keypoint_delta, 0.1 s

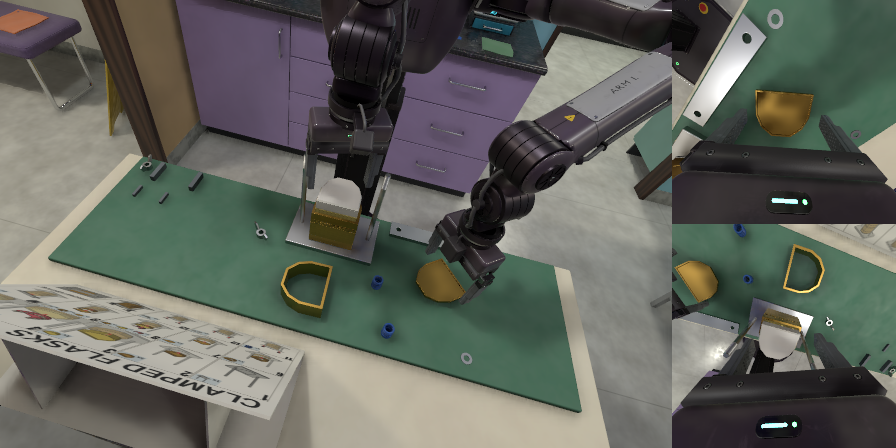R 56 396 414, 0 100 0, -99 0 -15, 85. L 284 550 347, 0 100 0, 40 0 -92, 105. Base. Camera 1466, 10 77 63, 99 -12 0

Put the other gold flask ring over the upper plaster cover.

R493516477509500534489500464 L500500499 B500500500
